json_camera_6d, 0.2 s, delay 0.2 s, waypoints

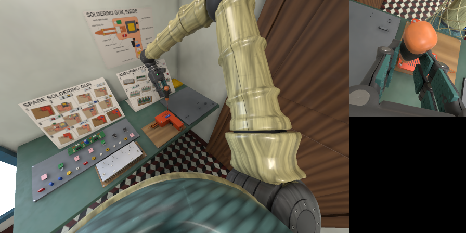R -66 -155 762, 42 86 29, -73 51 -46, 32. Base. Head -27 47. Camera 1454, 0 -68 -73
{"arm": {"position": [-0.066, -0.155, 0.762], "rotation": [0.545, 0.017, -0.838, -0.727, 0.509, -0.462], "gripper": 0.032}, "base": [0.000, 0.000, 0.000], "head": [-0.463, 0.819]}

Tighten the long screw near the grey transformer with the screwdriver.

{"arm": {"position": [-0.058, -0.154, 0.767], "rotation": [0.202, 0.165, -0.965, -0.966, 0.197, -0.168], "gripper": 0.000}, "base": [0.000, 0.000, 0.000], "head": [-0.460, 0.818]}
